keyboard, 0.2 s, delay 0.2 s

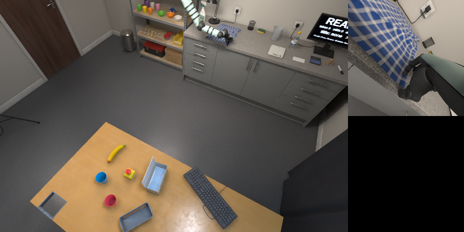R 683 1363 2142, 27 96 -12, 52 -4 85, 23, tips 15 20 125, 23 73 126, 5 44 74, -11 40 66, -27 38 60. Base. Camera 1442, 0 80 59, 100 0 0

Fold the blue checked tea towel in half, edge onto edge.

> f1 k1
